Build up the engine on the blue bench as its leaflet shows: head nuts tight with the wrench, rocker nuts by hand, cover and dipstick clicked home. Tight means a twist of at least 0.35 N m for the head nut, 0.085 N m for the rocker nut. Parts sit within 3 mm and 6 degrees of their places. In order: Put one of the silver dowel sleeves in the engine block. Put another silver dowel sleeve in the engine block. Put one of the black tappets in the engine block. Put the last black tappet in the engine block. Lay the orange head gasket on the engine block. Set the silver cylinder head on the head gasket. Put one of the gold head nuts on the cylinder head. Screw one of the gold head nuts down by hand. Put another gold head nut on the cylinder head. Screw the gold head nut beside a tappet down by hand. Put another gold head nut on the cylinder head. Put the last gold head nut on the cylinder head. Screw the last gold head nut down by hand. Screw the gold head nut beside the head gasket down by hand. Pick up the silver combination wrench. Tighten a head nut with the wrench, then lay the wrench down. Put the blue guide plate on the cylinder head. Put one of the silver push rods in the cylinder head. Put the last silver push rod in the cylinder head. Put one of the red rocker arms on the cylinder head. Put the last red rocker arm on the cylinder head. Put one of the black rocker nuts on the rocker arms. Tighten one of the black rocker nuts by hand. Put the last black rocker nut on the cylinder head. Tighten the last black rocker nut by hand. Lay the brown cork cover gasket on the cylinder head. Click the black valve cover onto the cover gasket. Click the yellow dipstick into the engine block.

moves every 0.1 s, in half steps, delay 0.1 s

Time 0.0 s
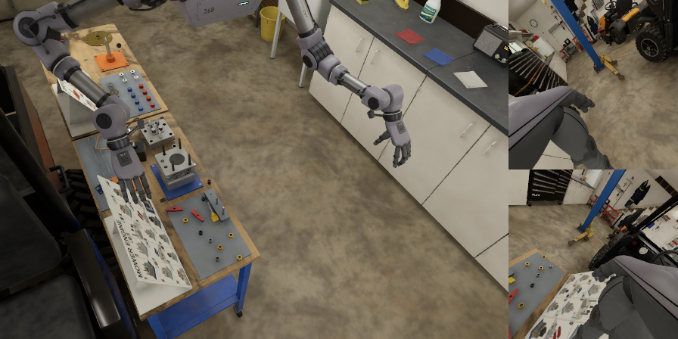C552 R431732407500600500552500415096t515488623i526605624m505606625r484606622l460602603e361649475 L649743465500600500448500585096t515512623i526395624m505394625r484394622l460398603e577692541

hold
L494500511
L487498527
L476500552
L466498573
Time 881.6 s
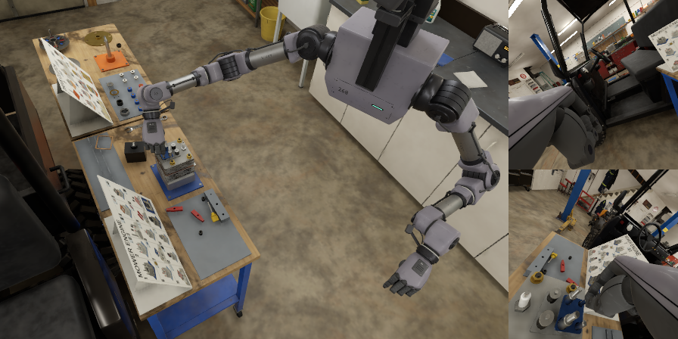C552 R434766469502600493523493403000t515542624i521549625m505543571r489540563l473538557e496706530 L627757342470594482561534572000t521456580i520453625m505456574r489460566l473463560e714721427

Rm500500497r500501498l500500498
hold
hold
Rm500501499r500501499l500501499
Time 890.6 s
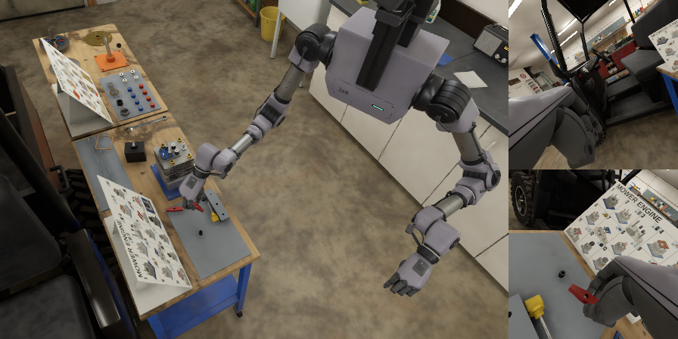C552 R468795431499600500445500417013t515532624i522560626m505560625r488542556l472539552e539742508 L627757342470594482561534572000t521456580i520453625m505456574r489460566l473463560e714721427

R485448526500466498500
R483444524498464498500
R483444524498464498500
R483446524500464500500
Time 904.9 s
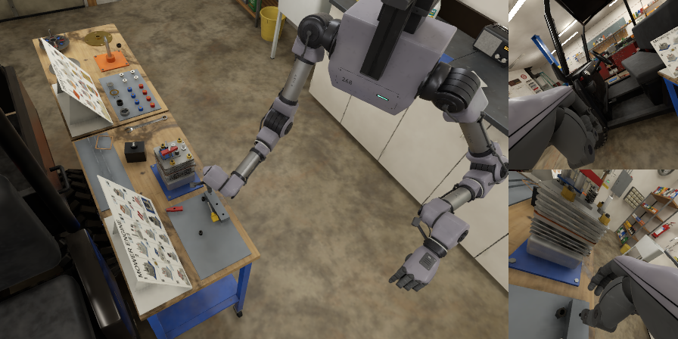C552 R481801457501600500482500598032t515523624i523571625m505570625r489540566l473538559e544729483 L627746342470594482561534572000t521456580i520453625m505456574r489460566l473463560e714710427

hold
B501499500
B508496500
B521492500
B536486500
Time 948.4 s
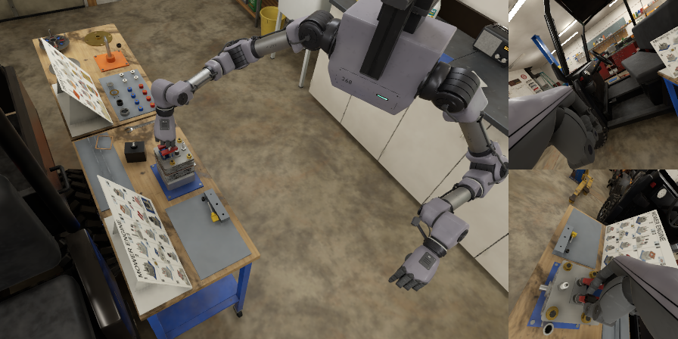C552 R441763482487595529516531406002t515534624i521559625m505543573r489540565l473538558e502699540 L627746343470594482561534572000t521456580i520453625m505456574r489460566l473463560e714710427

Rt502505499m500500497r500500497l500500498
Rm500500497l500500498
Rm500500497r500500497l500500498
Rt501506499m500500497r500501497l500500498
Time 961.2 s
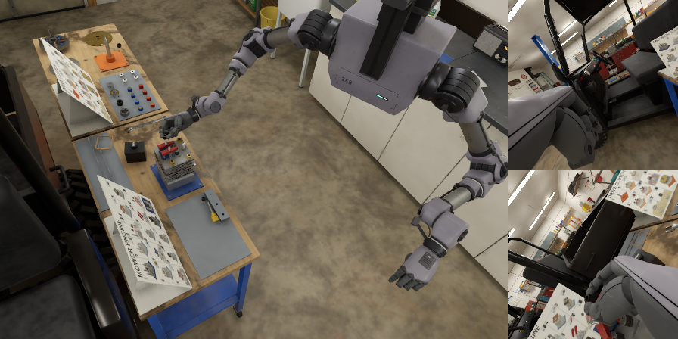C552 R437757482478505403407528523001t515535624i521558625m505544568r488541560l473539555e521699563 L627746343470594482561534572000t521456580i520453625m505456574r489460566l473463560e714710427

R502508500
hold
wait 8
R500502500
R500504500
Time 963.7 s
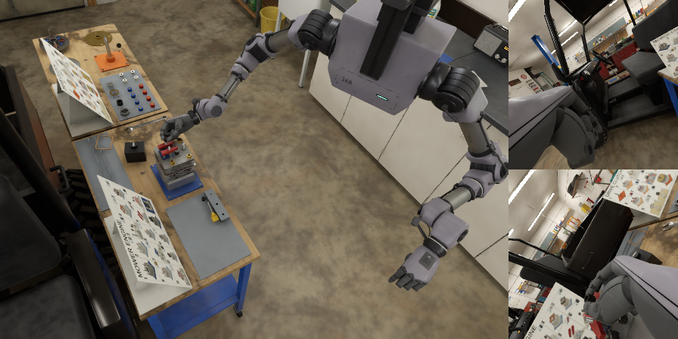C552 R437760482477505403407528523001t516535624i521558625m505544568r488541560l473539555e524703561 L627746343470594482561534572000t521456580i520453625m505456574r489460566l473463560e714710427

hold
R500502500
hold
hold
R500502500t500502500
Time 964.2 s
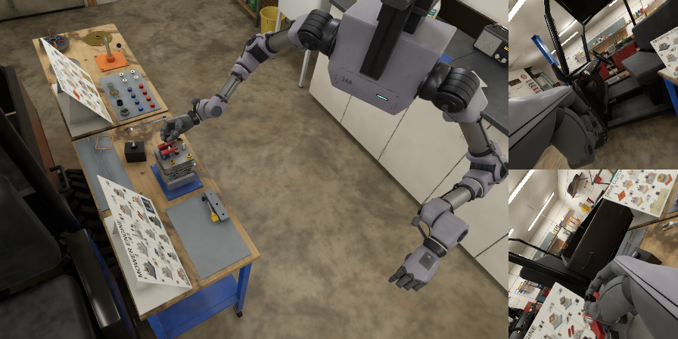C552 R437761482477505403407528523000t516535624i521557625m505544568r488541560l473539555e524704560 L627746343470594482561534572000t521456580i520453625m505456574r489460566l473463560e714710427

hold
hold
hold
Ri500499500m500500501r500500501
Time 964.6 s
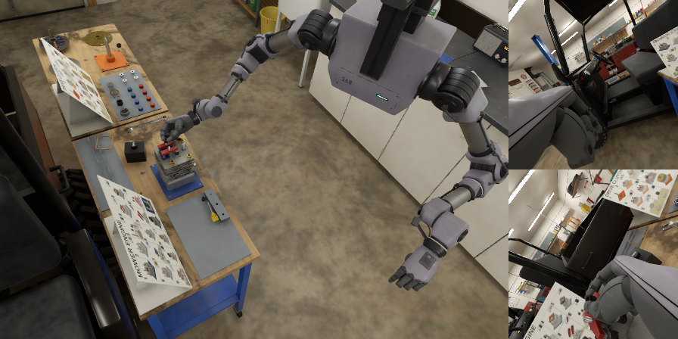C552 R437761482477505403407528523000t515536624i521556625m505544568r488541560l473539555e524704560 L627746343470594482561534572000t521456580i520453625m505456574r489460566l473463560e714710427

Rt499500500i500500501l500500501
Rm500500502r500500502
Rm500500502l500499502
Rt500499500i500501499m500500502r500499502
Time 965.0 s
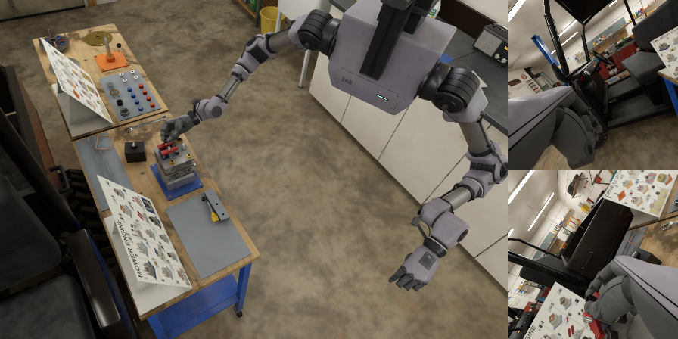C552 R437761482477505403407528523000t515536624i521557626m505544569r489541562l473539556e524704560 L627746343470594482561534572000t521456580i520453625m505456574r489460566l473463560e714710427

Rm500500502r500499502l500499502
Ri500501500m500500502
Rt500498501i500503501r500500501
Rt501493501i501507501m500500502r500500502l500500501
Rt501490500i501510500m500500502r500500502l500500502
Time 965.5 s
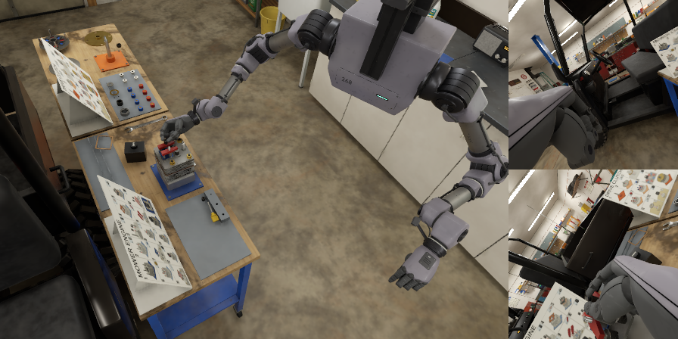C552 R437761482477505403407528523001t514535624i521558625m505544572r489540564l473538558e524704560 L627746343470594482561534572000t521456580i520453625m505456574r489460566l473463560e714710427

Rm500500502r500500502
hold
hold
hold
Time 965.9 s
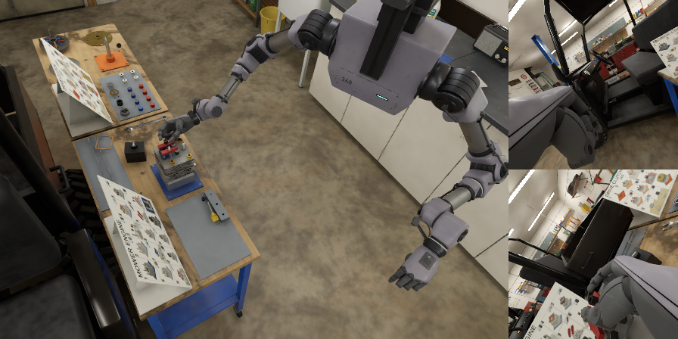C552 R437761482477505403407528523016t515525624i522568625m505544574r489540566l473538560e524704560 L627746343470594482561534572000t521456580i520453625m505456574r489460566l473463560e714710427

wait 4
R502482508
R498466509502498502500
R473456489509494506500
R449454462517488513500
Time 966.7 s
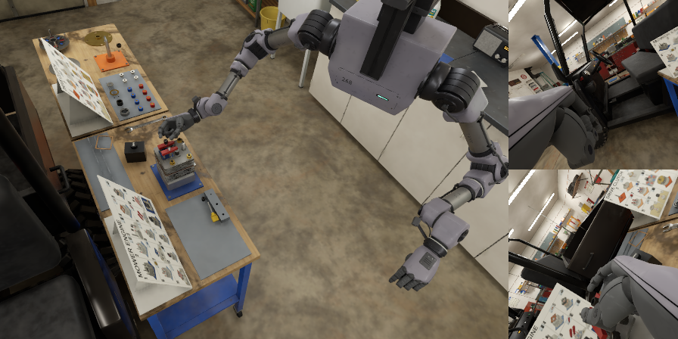C552 R437758483477506403407527523016t515525624i522568625m505544574r489540566l473538560e521699563 L627746343470594482561534572000t521456580i520453625m505456574r489460566l473463560e714710427

R440456449522484516500
R443460453524484517500
R452464459526484517500
R460466464526482517500
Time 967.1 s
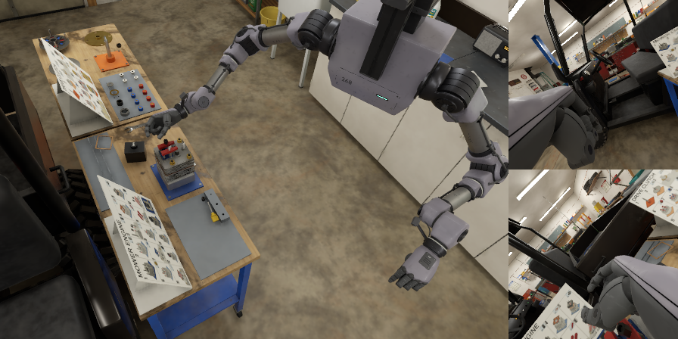C552 R427749474486517403403515517016t515525624i522568625m505544574r489540566l473538560e512695559 L627746343470594482561534572000t521456580i520453625m505456574r489460566l473463560e714710427

R466470466526482517500
R471474471526482517500
R478480476526482517500
R484484481526480517500t500501500i500499500
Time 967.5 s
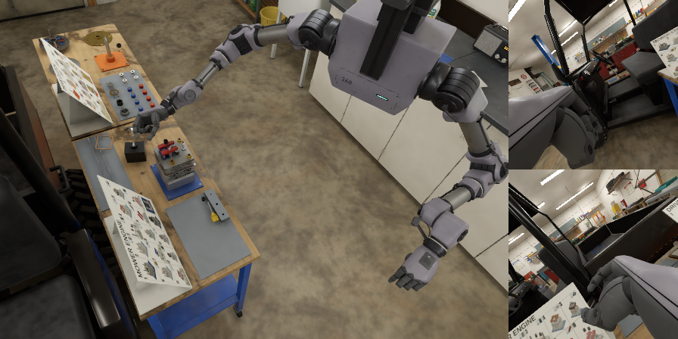C552 R420744467495534406400501506016t515525624i522568625m505544574r489540566l473538560e506691554 L627746343470594482561534572000t521456580i520453625m505456574r489460566l473463560e714710427

R488486482526480517500t500503500i500498500l500500499
R493488485524480517500t500504499i500496499m500500497r500500497l500500498
R496492489524480517500t499500500i500501500m500499500r500499500l500500499
R496494491524480515500t500503499i500497499m500500499r500500499
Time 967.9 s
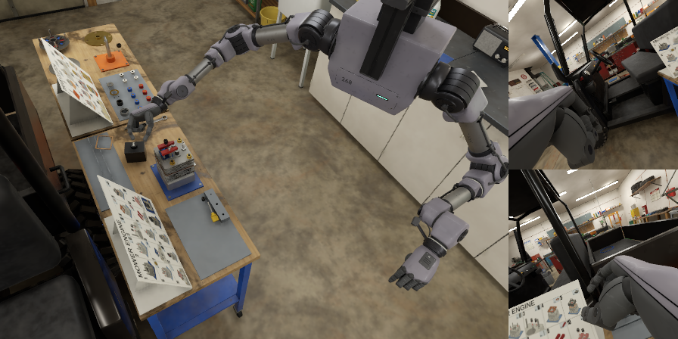C552 R418741464503550414401488490013t515527624i522566625m505544574r489540566l473538559e503690552 L627746343470594482561534572000t521456580i520453625m505456574r489460566l473463560e714710427

R498496492524478515500t500498501i500501501m500500502r500500502l500500501
R501498494521478514500t500501500i500498500m500501500r500501500
R503500497522478516500t500502500i500498500m500500498r500501498l500500499
R506502499522478516500t500499500i500501500m500500501r500500501l500500501
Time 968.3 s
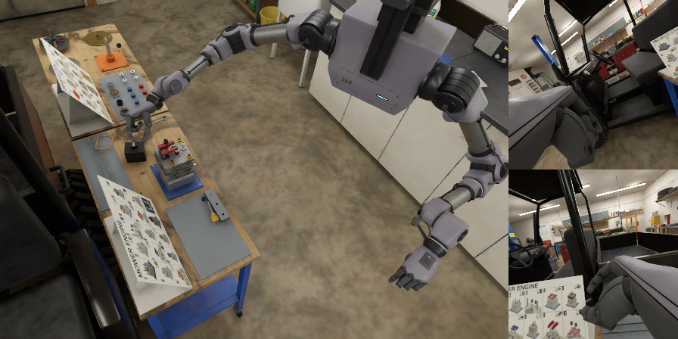C552 R418741462509565424406481473012t515527624i522566625m505543574r489540566l473538559e500688550 L627746343470594482561534572000t521456580i520453625m505456574r489460566l473463560e714710427

R508504500524476515500m500500501r500499501
R508504500521476514500l500500501
R509506502521476514500
R511508504521474514500
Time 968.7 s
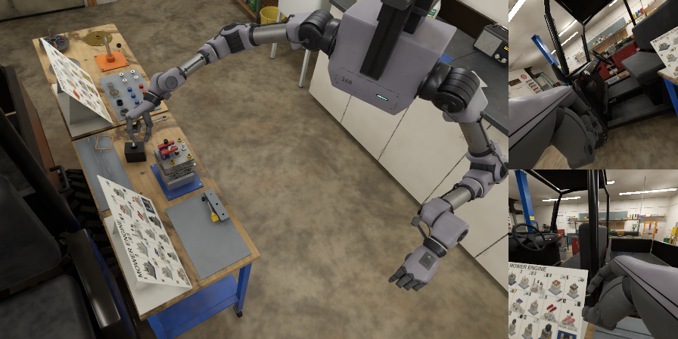C552 R419742463512577437414476455013t515527624i522566625m505544574r489540566l473538560e498687548 L627746343470594482561534572000t521456580i520453625m505456574r489460566l473463560e714710427

R511510506519474514500
R512510508519474514500
R512510510519472514500
R514510509519472514500
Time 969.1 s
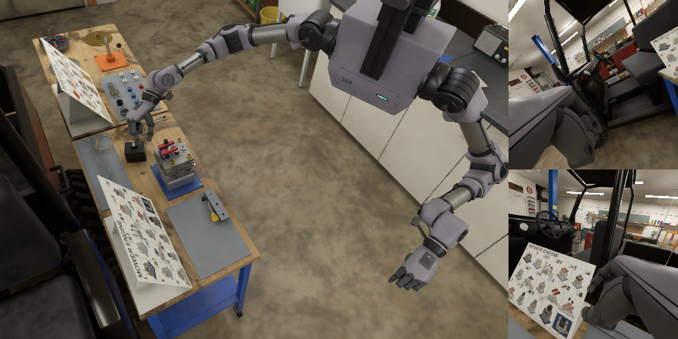C552 R422745465514586451427476437014t515526624i522567625m505544574r489540566l473538560e498687547 L627746343470594482561534572000t521456580i520453625m505456574r489460566l473463560e714710427

R514512509517472513500
R517512511517472513500
R515512513517472513500
R515512515517472513500
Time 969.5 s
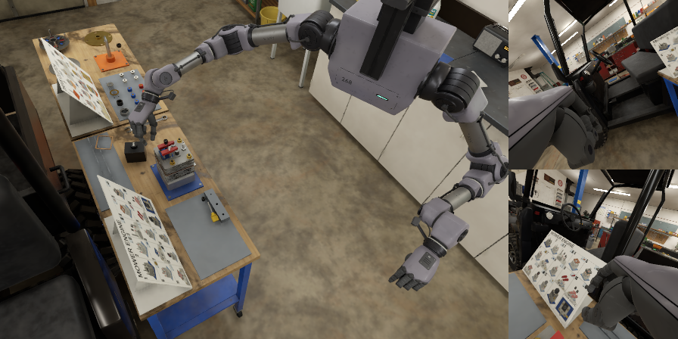C552 R425747467513593466443479420014t515526624i522567625m505544574r489540566l473538560e497687546 L627746343470594482561534572000t521456580i520453625m505456574r489460566l473463560e714710427

R517512515517470511500
R517512515515470511500
R516514517515470511500
R516514519515470511500
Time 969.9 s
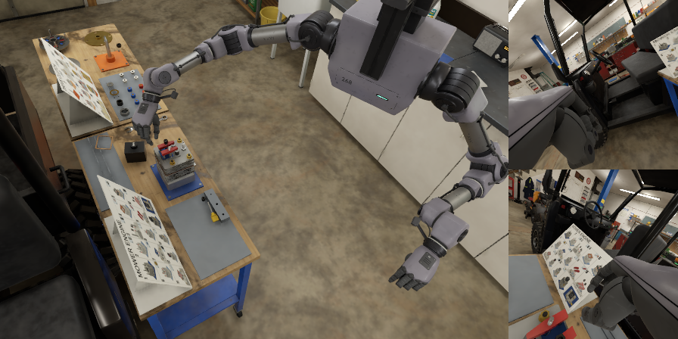C552 R428750471511597479463484408014t515526624i522567625m505544574r489540566l473538560e497687545 L627746343470594482561534572000t521456580i520453625m505456574r489460566l473463560e714710427

R518514519515468511500
R518514517512468510500
R518514517512468508500
R518514519512468508500
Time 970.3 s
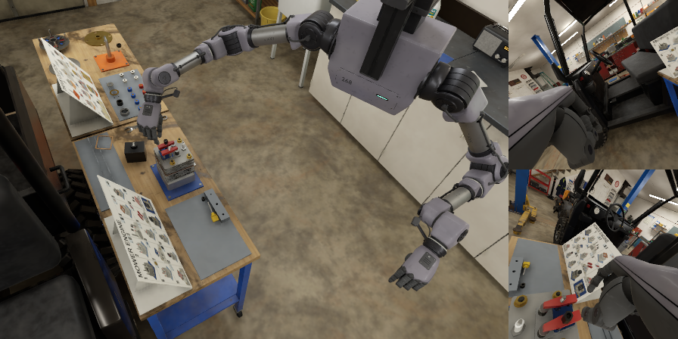C552 R431753475506599491486491401014t515526624i522567625m505544574r489540566l473538560e497688545 L627746343470594482561534572000t521456580i520453625m505456574r489460566l473463560e714710427

R518512519510470508500
R515510515508474507500
R511508512507480505500
R508506509504486501500
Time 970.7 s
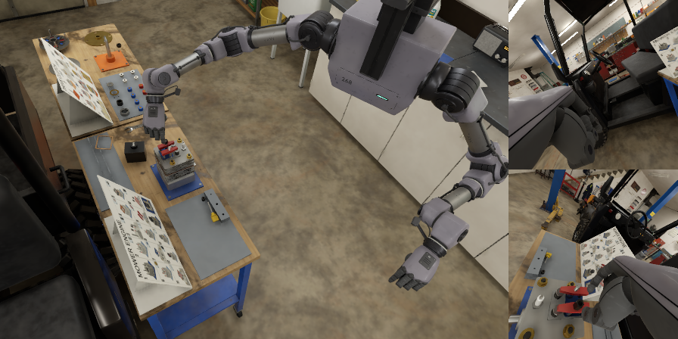C552 R435756479501600498507498400014t515526624i522567625m505544574r489540566l473538560e497688544 L627746343470594482561534572000t521456580i520453625m505456574r489460566l473463560e714710427

hold
hold
hold
hold
R500500500500500502500
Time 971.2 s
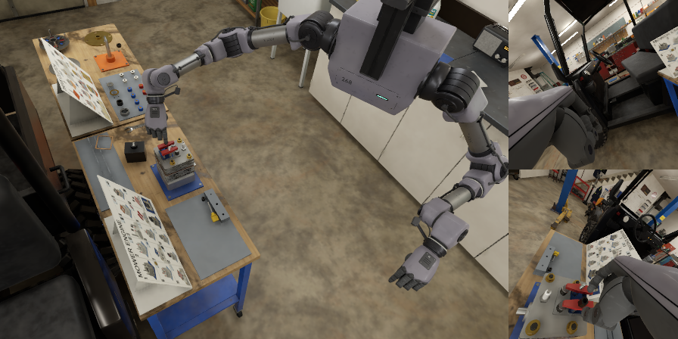C552 R436756480501600500513500401014t515526624i522567625m505544574r489540566l473538560e497689543 L627746343470594482561534572000t521456580i520453625m505456574r489460566l473463560e714710427

hold
hold
hold
R500502500t500501500
R500506500500502500500t500505499i499495499m500500499r500501499l500500499
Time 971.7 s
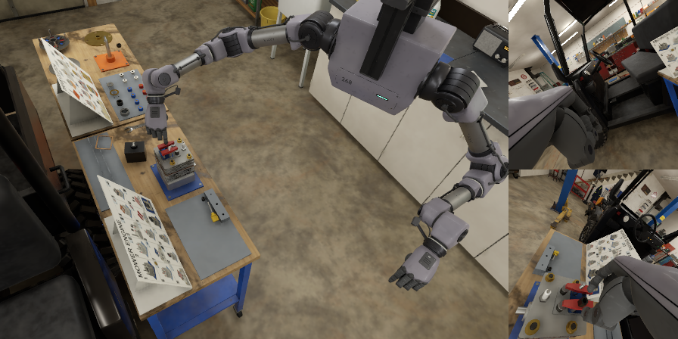C552 R436756480500600500513500401014t515526624i522567625m505544574r489540566l473538560e497689544 L627746343470594482561534572000t521456580i520453625m505456574r489460566l473463560e714710427

R500512500500504500500t500501500i500499500m500500501r500501500l500500499
R500514500500506500500t500502500i500498500m500499500
R500516500500506500500t500498501i500502501m500500501r500500501l500500501
R500516500500506500500l500500501
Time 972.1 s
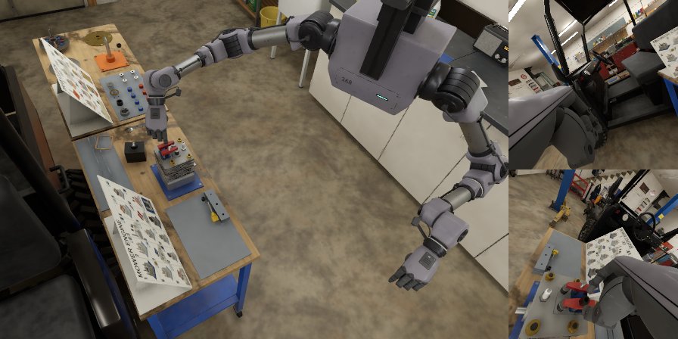C552 R436758480500600500511500401010t515529624i522565625m505543574r489541566l473538559e497690544 L627746343470594482561534572000t521456580i520453625m505456574r489460566l473463560e714710427

R502512500
R502508500500502500500
hold
hold
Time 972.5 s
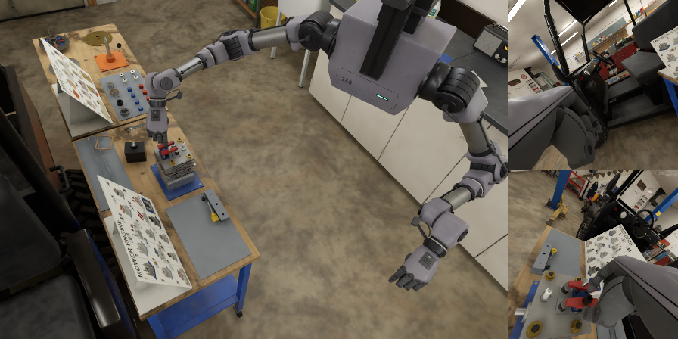C552 R436761480500600500508500400012t515527625i522566626m505544575r489540566l473538560e498691543 L627746343470594482561534572000t521456580i520453625m505456574r489460566l473463560e714710427

Rt500503500i500497500
Rt500506500i499494500
hold
Rt500503499i500496499m500500499
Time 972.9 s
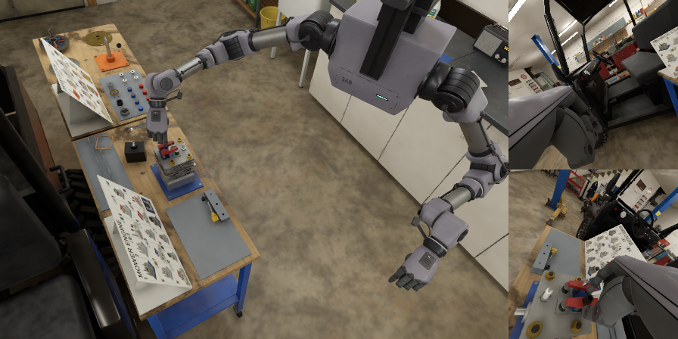C552 R436761480500600500508500400008t515530625i522563626m505544575r489540566l473538560e498692543 L627746343470594482561534572000t521456580i520453625m505456574r489460566l473463560e714710427

Rt500507498i499492497m500500498r500500498l500500498
Rt500501500i500499500m500500499r500499500l500500499
Rt500502500i500497500
Rt501506498i499493498m500500499r500500499l500500499
Rt501509497i499490496m500500497r500500497l500500497
R500500500500502500500t501505499i500494498
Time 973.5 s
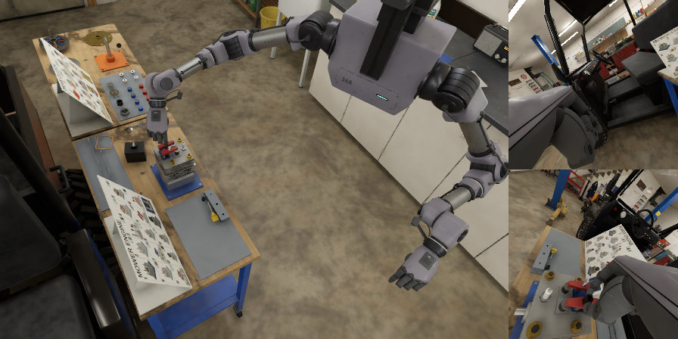C552 R436761480500600500508500400002t515534624i521558625m505544573r489540565l473538558e498692543 L627746343470594482561534572000t521456580i520453625m505456574r489460566l473463560e714710427

R498500502500510500500t501503499i500496498m500500497r500500497
R498500502500518500500t501504499m500500497r500500497l500501498
R498500502502528500500m500500497
R498500502502536500500t501505499i500493498m500500497r500501498
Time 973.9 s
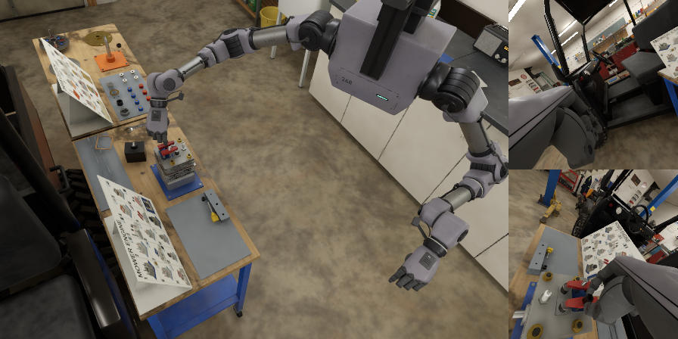C552 R436761480500600500499500400002t515534624i521559625m505544569r489540561l473538555e499690545 L627746343470594482561534572000t521456580i520453625m505456574r489460566l473463560e714710427

R498500502500538500500t501508498i499490497m500500497r500501498l500501498
R500502502498540500500i499489496m500500497r500501497
R500502502500540502500i499490497m500500497l500501498
R500502502500538502500t502506498i500492497m500501498r500501498l500501498
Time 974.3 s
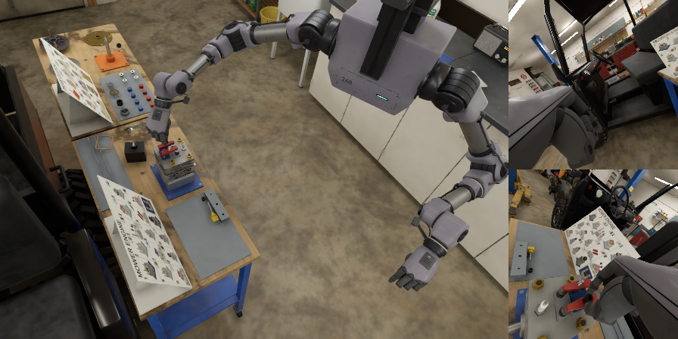C552 R436761480501600501472501404001t514535624i521558625m505544565r488541558l472539553e500687551 L627746343470594482561534572000t521456580i520453625m505456574r489460566l473463560e714710427

R498502502500538500500t502505499i500493498m500501498
R498502502500540500500t502504499i500494498m500501499r500501499
R500502502500538500500t501504499i499495498m500500501r500501500l500500501
R500502502500540500500t501504499i500496499
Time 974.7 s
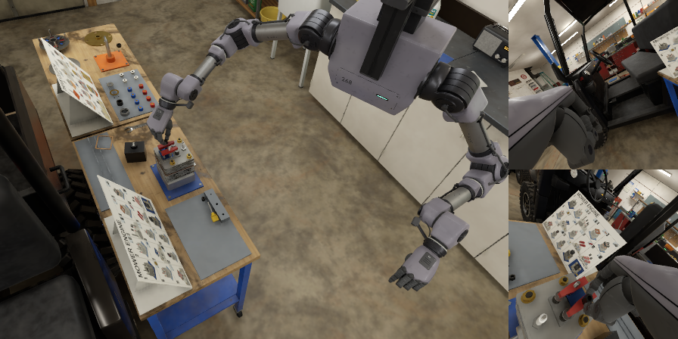C552 R436761481501600501447501415002t515534624i521558625m505545563r488542557l472540551e502686555 L627746343470594482561534572000t521456580i520453625m505456574r489460566l473463560e714710427

R500500502500540500500t501503499m500499502r500500501l500499502
R500500502500540502500m500500502r500499502
R500500502500538502500m500500502
R500502502500540502500i500496498l500500501
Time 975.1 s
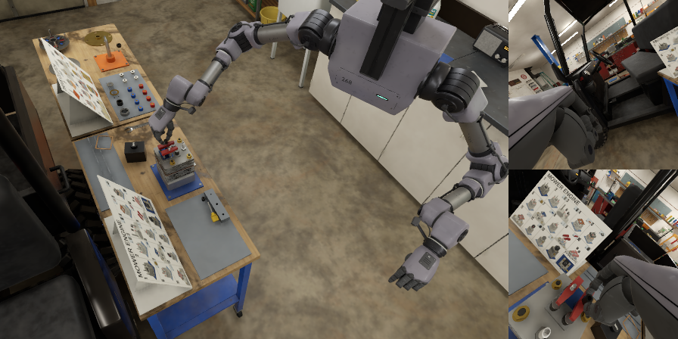C552 R436761481500600501425501433002t515534624i521558625m505544565r488542558l472539553e506690556 L627746343470594482561534572000t521456580i520453625m505456574r489460566l473463560e714710427

R500502500500540500500i500497499r500500501
R500502500500538500500m500499501
R500500502500538500500t501507498i499494498
R500500502500538500500t502508497i500492497m500500499r500501499l500500499
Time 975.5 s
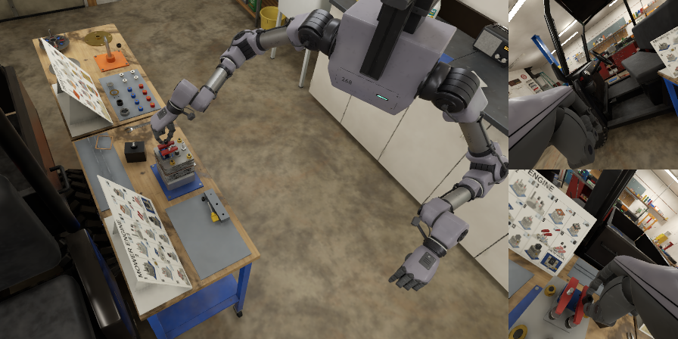C552 R436761481500600500410501457002t515533624i521558625m505544567r488542559l472539554e510697554 L627746343470594482561534572000t521456580i520453625m505456574r489460566l473463560e714710427

R500500500500538500500m500500497r500501498l500500498
R500500500502538500500t502508498r500501497l500501498
R502500500502540502500t502510498i499491497m500501498l500501498
R502500500500538502500m500501498
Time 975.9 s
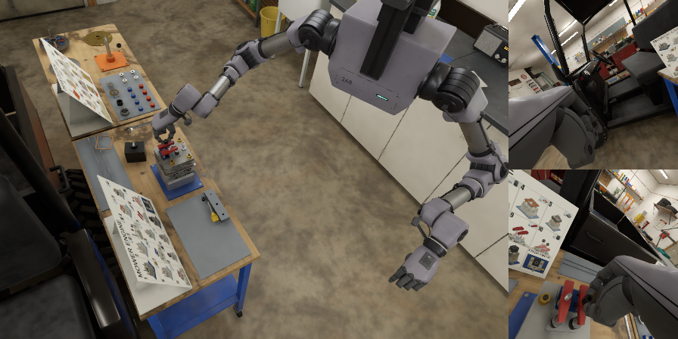C552 R436761481501600500402501483002t515533624i521557625m505544564r488543557l472540552e513705549 L627746343470594482561534572000t521456580i520453625m505456574r489460566l473463560e714710427

R502502500500538500500t502511497
R500502500500538500500t502509497i499492497
R500502500502540500500t503507498i500494498
R500500500502540500500t503506499i500496499m500500501
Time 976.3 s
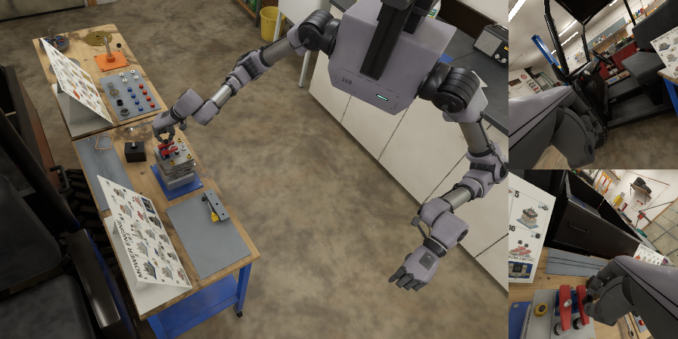C552 R436761481500600500401500510002t514534624i521557625m505545563r488543556l472540551e516712541 L627746343470594482561534572000t521456580i520453625m505456574r489460566l473463560e714710427

R500500500502538500500t503505499r500500501l500500501
R500500500500536500500m500500502l500499501
R500502500500530500500t503504499i500498499m500499502r500499502l500499502
R500502500502520500500t503503499i500499499m500499503r500499502l500499502
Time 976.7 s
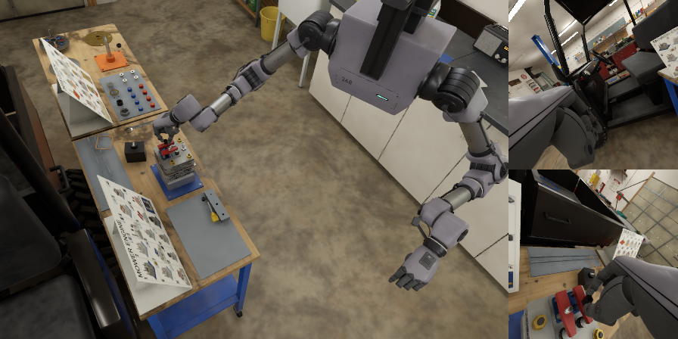C552 R437761481501600500407501537003t514533624i521557625m505545564r488543557l472540552e518718532 L627746343470594482561534572000t521456580i520453625m505456574r489460566l473463560e714710427

R500500498502510500500m500499504r500499503l500499503
R500498498t502504499r500499503
Rt502508498i500494498
R498496500500500502500t501510498i499492498m500501498r500500499l500501499
Rt501506499i499495499m500500497r500501497l500501498
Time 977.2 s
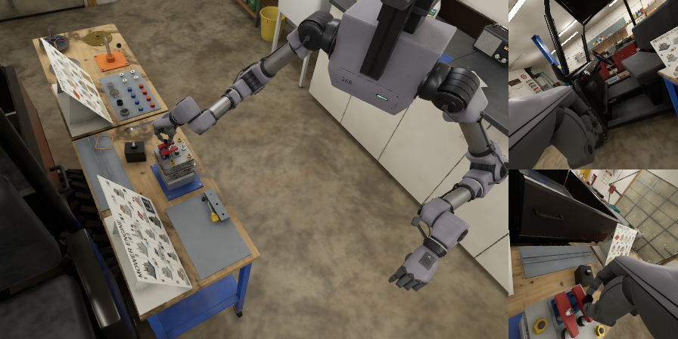C552 R437761481501600501410501543003t515533624i521558625m505543568r489541561l473539555e518719528 L627746343470594482561534572000t521456580i520453625m505456574r489460566l473463560e714710427

Rm500501498
Rt502505499i500497499m500500499
Rt502504499i500498499m500500501r500500501
Rl500499501
Rt502503499i500499500m500500502r500499502
Rt501503499m500500502r500499502l500499502
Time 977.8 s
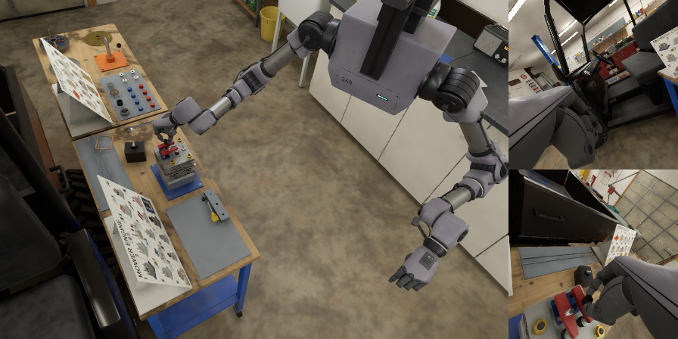C552 R437761481500600501410500543003t515532625i521558625m505544567r488542559l473539554e518719528 L627746343470594482561534572000t521456580i520453625m505456574r489460566l473463560e714710427

Rm500500503r500499502l500500502
Rt501502500i500500499r500500502l500500502
Ri500500499
Rt500501500i500500501m500500499r500500499l500499500
Rt500500499i500500501l500500499
hold
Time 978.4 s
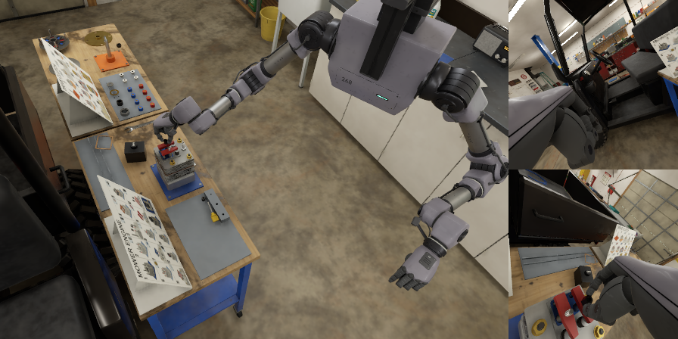C552 R437761481500600501410500543005t515531625i521559626m505544569r489541561l473538556e518719528 L627746343470594482561534572000t521456580i520453625m505456574r489460566l473463560e714710427

Rt500499500i500501500
Rt500499500i500502499
Rt500497500i500504499
Rt501495500i501507500m500500501r500500502l500500501
Rt500497500m500500503r500500503l500499503
